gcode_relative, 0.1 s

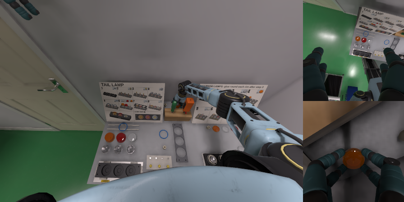R 544 -315 15, 0 0 -100, 63 78 0, 30, tips 18 -23 131, 19 23 131, -19 22 131, -19 -21 131. L 489 285 647, 0 0 -100, 0 -100 0, 112, tips 19 66 131, 19 -66 131, -19 -66 131, -19 66 131. Base. Head -10 54. Camera 126 -13 715, 58 -11 -81, -18 -98 0

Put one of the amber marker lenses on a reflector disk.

T1 G91 G1 X0.1 Y0.0 Z1.9 A0.0 B0.0 C0.0 S15.1
